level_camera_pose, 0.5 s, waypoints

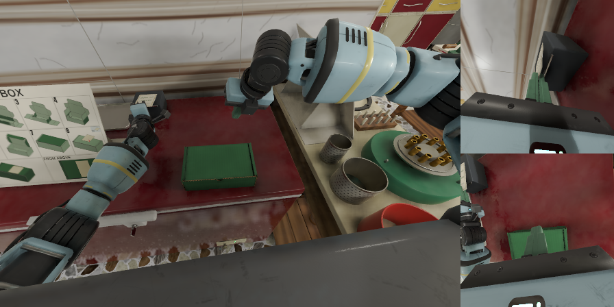R 17 331 407, -28 89 35, 96 24 16, 0. L -349 430 576, -35 13 93, 2 99 -14, 0. Base. Head -8 52. Camera 521, 0 79 61, 100 0 0
R504583352472589535596524516000 L413608394465513593502599486000 B500500500 E500500

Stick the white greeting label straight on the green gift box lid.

R504583352472590534596524516000 L413605394466517592502598483000
